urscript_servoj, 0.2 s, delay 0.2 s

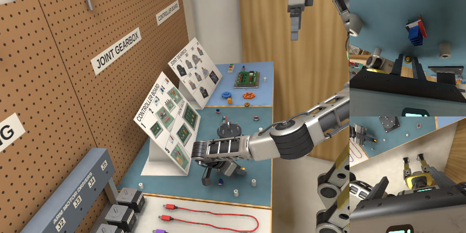R joints 152 3 -99 80 -29 97 -105, 275 53 440, 0 0 -100, 0 -100 0, 110. L joints 77 50 -101 61 129 -90 -126, 426 297 17, -43 -52 -74, 77 -64 0, 25. Torso joints 441. Base. Camera 211 1042 728, 44 -75 -50, -90 -41 -18
servoj([2.6490, 0.0542, -1.7319, 1.3896, -0.4995, 1.7010, -1.8247]) # right
rq_move(0) # right
servoj([1.3370, 0.8712, -1.7599, 1.0646, 2.2498, -1.5795, -2.1987]) # left
rq_move(198) # left
set_torso([0.441])
set_base([0.000, 0.000, 0.0000])

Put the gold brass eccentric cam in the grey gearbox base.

servoj([1.3272, 0.8640, -1.7553, 1.0450, 2.2603, -1.5922, -2.2125]) # left
rq_move(255) # left
